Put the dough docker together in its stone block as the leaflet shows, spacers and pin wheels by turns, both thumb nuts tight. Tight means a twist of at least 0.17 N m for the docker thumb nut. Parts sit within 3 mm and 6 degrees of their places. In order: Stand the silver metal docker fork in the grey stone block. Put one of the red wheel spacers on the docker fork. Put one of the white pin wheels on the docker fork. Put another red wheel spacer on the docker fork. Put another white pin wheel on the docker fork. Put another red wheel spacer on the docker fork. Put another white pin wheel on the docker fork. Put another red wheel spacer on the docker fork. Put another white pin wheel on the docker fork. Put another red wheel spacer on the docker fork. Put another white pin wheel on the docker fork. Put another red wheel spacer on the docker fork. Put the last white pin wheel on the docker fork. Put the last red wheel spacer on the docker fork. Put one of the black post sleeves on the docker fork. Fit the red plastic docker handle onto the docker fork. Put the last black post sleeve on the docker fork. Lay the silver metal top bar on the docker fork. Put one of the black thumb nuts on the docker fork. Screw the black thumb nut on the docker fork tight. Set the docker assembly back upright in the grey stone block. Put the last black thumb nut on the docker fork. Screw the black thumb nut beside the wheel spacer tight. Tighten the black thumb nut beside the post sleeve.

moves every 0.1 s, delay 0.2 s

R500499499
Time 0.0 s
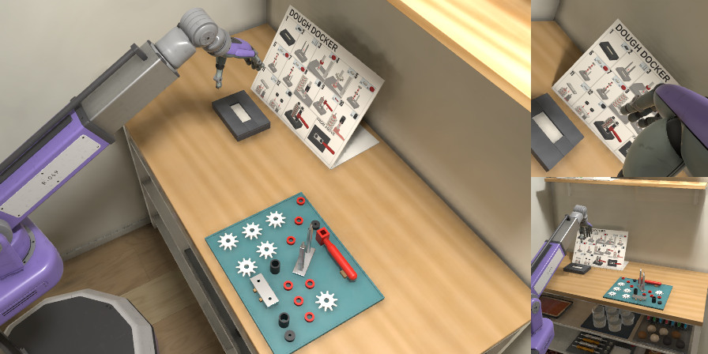C552 R477728509500600500570500571093t515490622i521603619m504605623r487605619l472601598e441689475

hold
Ri501500500r500493502l500498501
Ri502500500m501500500r500464501l501481507
Rm502500500r501442485l504457503
Rm502500500r503439464l509440482
Ri501500500r504462462l509452467
Rr503484472
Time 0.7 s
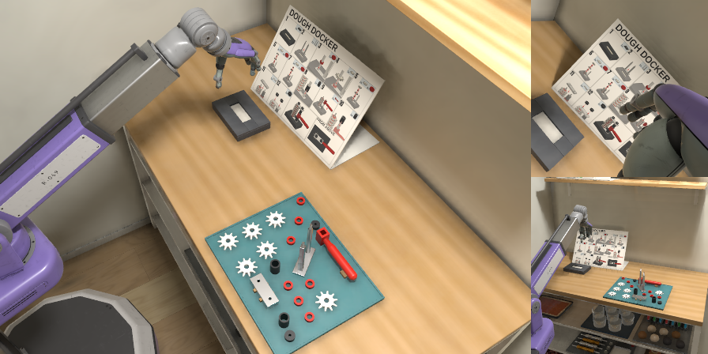C552 R477728509500600500570500571093t515490622i523603619m505605623r487570620l473581605e441689475

Rr501497491l502495487
Rr500499497l502499498
R501500494r500499498l501499498
R504501486500498500500r500499496
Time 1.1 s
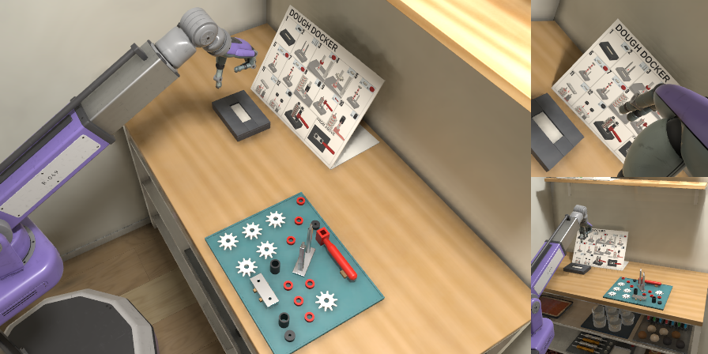C552 R477728509500600500570500571093t515490622i524603619m506605623r491532581l481534574e441689475

R509501474500497500500
R514502463500496500500r500500498l501500498
R516503457500495500500l501500499
R518504454500495500500
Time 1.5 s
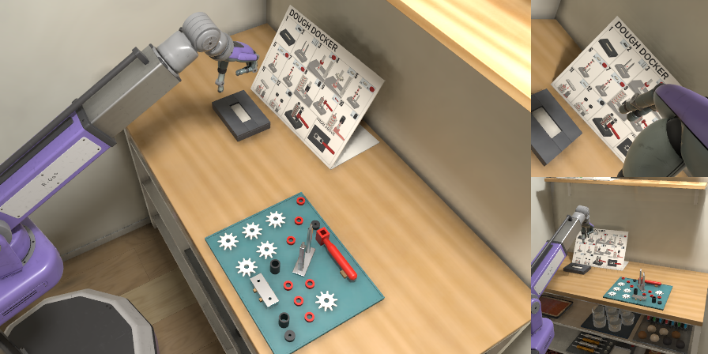C552 R479728504500600500569500573093t515490622i524603619m506605623r491531579l481533572e443690470

R519504453500495500500
R518504453500495500500
R518504452500494500500
R519504453500494500500
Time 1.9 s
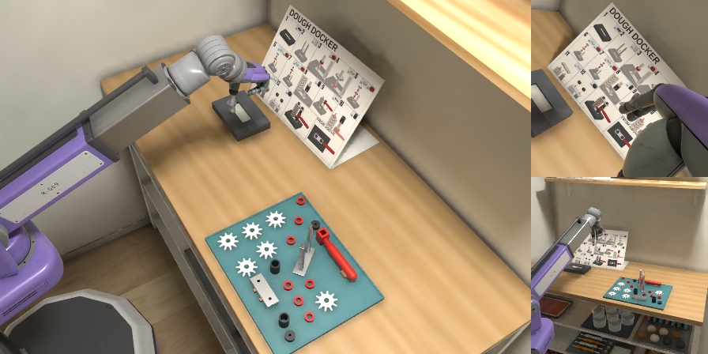C552 R486730486500600500563500577093t515490622i524603619m506605623r491531578l481532571e450691454

R520504453500495500500
R520504453499495500500
R519504454499495500500
R518504454499495500500
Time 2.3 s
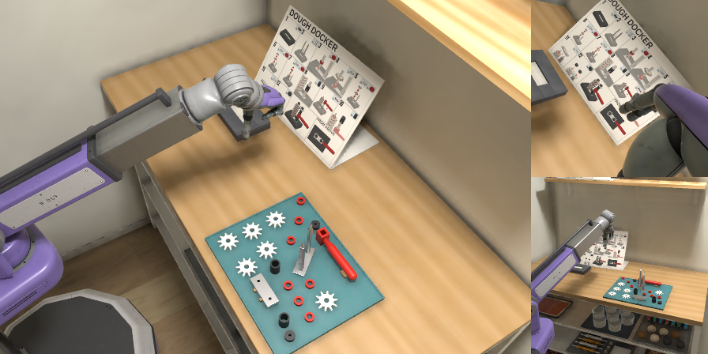C552 R494732467500600501557500582093t515490622i524603619m506605623r491531578l481532571e459693437

R518504455500495500500
R518505455500495500500
R519505454500495500500
R519505453499494500500
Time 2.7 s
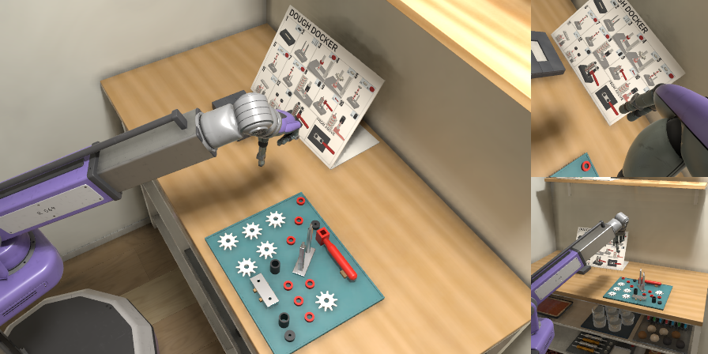C552 R502734449500600500551500586093t515490622i524603619m506605623r491531578l481532571e469694421

R514504463
R507501480500498500500
R501499494
hold
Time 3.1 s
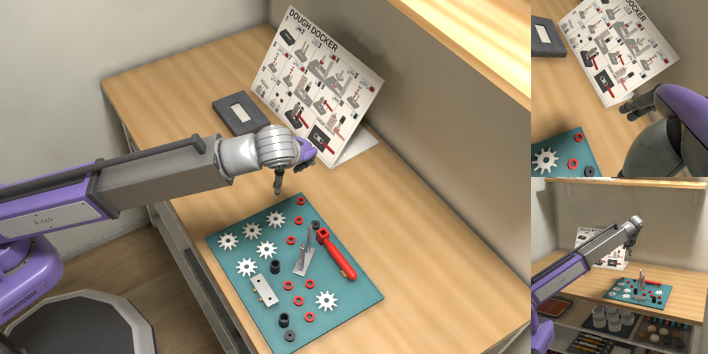C552 R510736431500600500544500590093t515490622i524603619m506605623r491531578l481532571e478695405

hold
hold
hold
hold
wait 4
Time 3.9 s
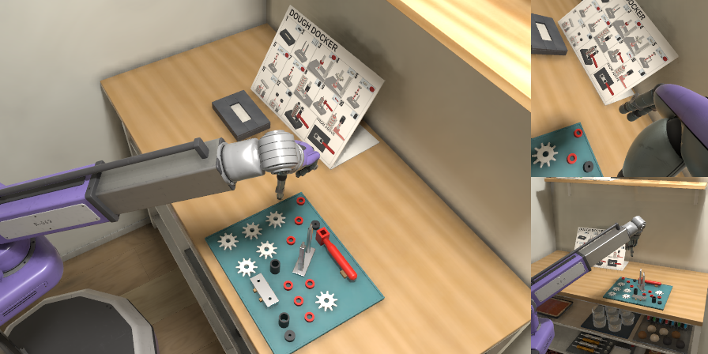C552 R511736430500600500544500590093t515490622i524603619m506605623r491531578l481532571e479695404

Re499498500
Re499498500
R499500500e499498500
hold
Re499498500
Re499497500
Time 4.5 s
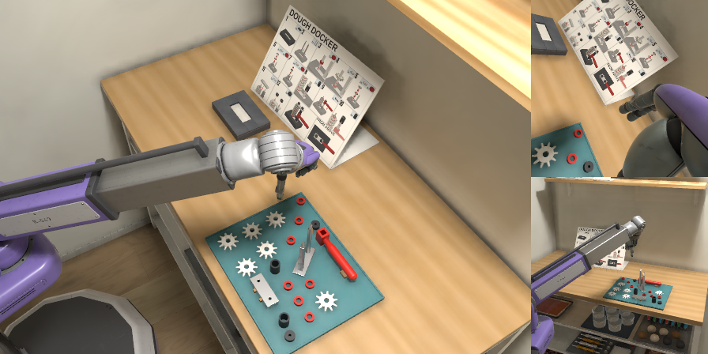C552 R511736430500600500544500590093t515490622i524603619m506605623r491531578l481532571e478695404

Re499496501
Re499498501
Re499497500
Re499497500
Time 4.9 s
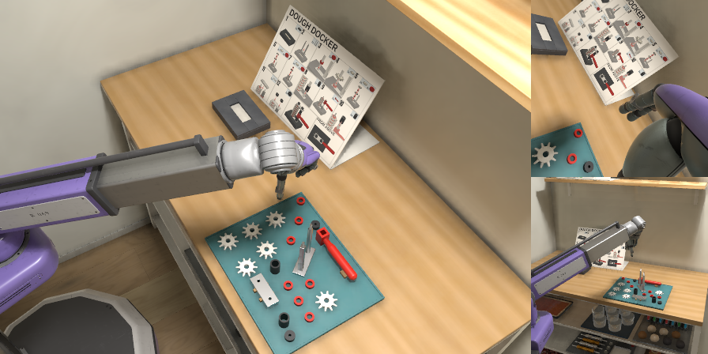C552 R511736430500600500544500590093t515490622i524603619m506605623r491531578l481532571e478694404

Re499496500
Re499496501
Re499497501
Re499497501
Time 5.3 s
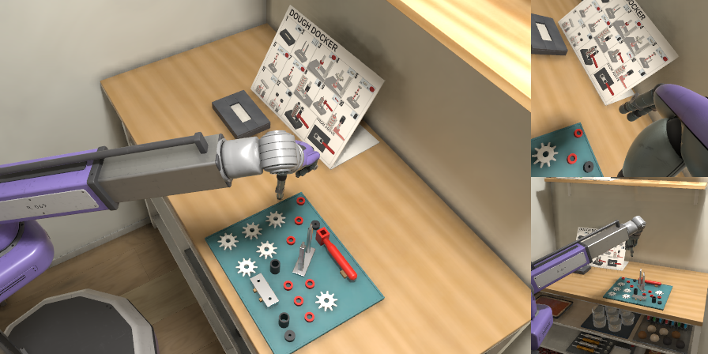C552 R511736430500600500544500590093t515490622i524603619m506605623r491531578l481532571e478693404

R499499500e499497501
Re499496501
Re499497500
R499499500e499497500
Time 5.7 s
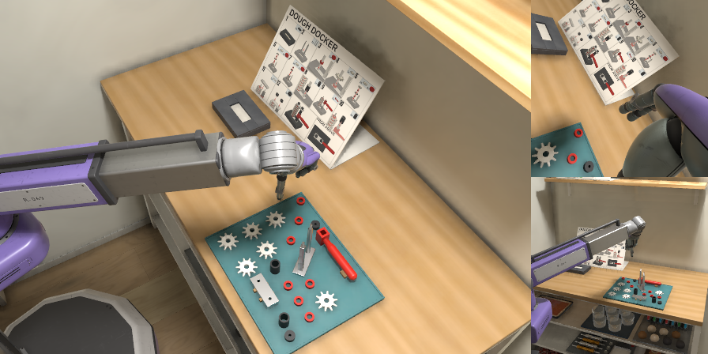C552 R511736430500600500544500590093t515490622i524603619m506605623r491531578l481532571e477692404

hold
Re499497501
R499499500
hold
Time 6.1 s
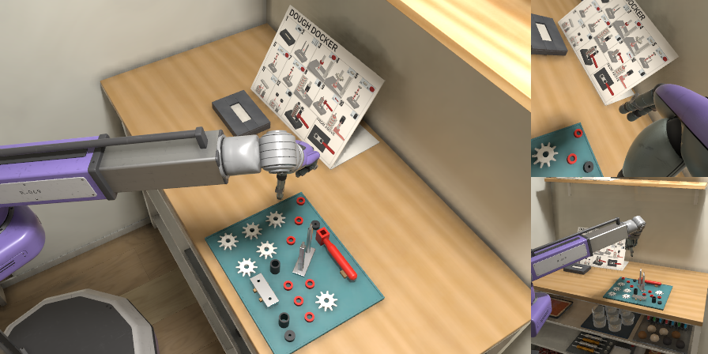C552 R511736430500600500544500590093t515490622i524603619m506605623r491531578l481532571e477691404

hold
hold
hold
R502503494t500502500i500499500m500498500
R505509486500499500500t500505500i500496501m500495500
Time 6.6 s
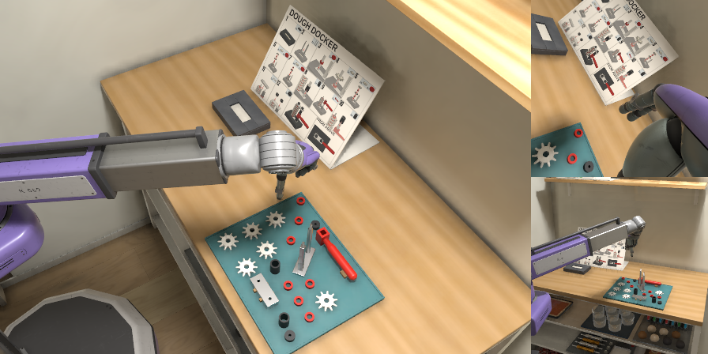C552 R511736430500600500544500590093t515490622i524603619m506605623r491531578l481532571e477690404

R510515476500498500500t500505500
R514519470499497500500t500505500m500495500
R516523465499497500500i500497501
R516524465500496499500t500501500i500498501
